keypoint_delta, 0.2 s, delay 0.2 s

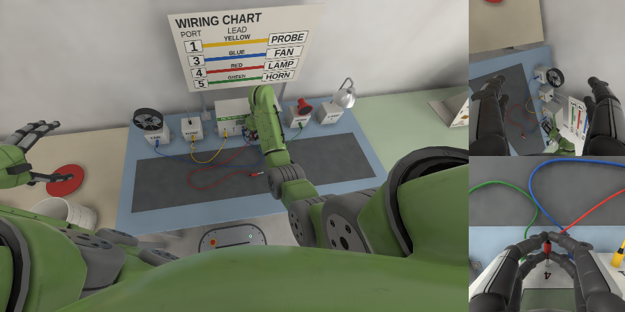R 95 722 478, 0 100 1, -99 0 -17, 0, tips 18 -4 147, 18 8 147, -18 10 145, -18 -8 145. L -487 429 231, 1 71 71, 4 -71 70, 126, tips 18 74 147, 18 -74 147, -18 -74 147, -18 74 147. Base. Head -9 63. Camera 778, 0 89 45, 100 0 0

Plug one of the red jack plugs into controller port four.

R500500500523501504477501496t500484499i500511499m500510501r500488501 L500500500500500500500500500
